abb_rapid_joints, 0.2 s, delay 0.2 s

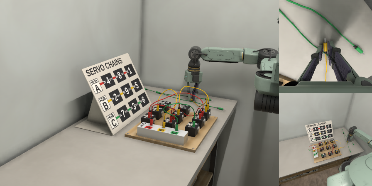R joints 88 106 -89 100 -74 89 65, 631 -306 21, 0 0 -100, -80 -59 0, 15. Torso joints 601. Base. Camera 175 1448 604, 38 -87 -30, -91 -41 3
MoveAbsJ [88.1,105.8,-89.0,99.9,-74.3,88.5,65.3], vmax, fine, tool0;
g_MoveTo 15.0;
Set_torso [601.2];
Set_base [0.0,0.0,0.0];

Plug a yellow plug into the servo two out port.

MoveAbsJ [88.0,105.5,-89.4,100.1,-74.7,88.1,65.4], vmax, fine, tool0;
Set_base [-0.1,-0.1,0.0];
